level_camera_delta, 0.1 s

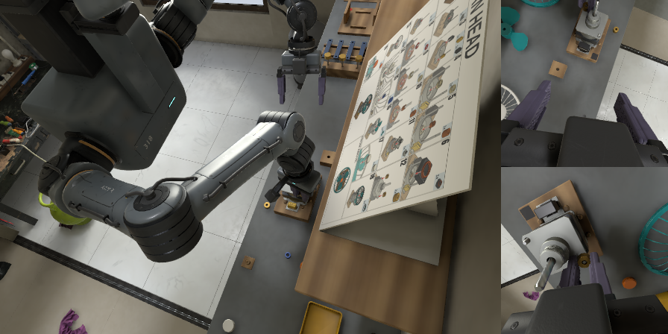R -26 802 369, 0 100 0, 81 0 -58, 18. L -1 689 596, -10 86 -49, -98 0 20, 94. Base. Camera 907, -18 85 49, 98 20 0

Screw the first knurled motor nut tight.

R501500499500500500515 L500500500 B500500500
